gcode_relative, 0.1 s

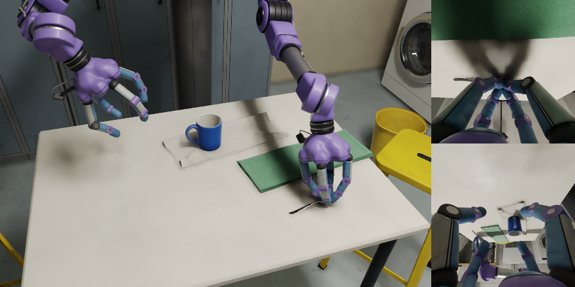R 501 -330 188, 9 49 -87, -59 73 35, 104, tips 0 -62 178, 62 0 179, 0 62 179, -62 0 179. L 814 130 25, 44 2 -90, -67 67 -31, 1, tips 0 10 177, 11 1 178, 2 -10 178, -9 -1 177. Camera 1371 -390 769, -73 26 -63, 33 94 1

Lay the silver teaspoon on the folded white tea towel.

T1 G91 G1 X0.0 Y0.0 Z0.0 A0.0 B0.0 C0.0 S104.6
T2 G91 G1 X-9.1 Y11.9 Z-0.3 A0.0 B0.0 C0.0 S0.0
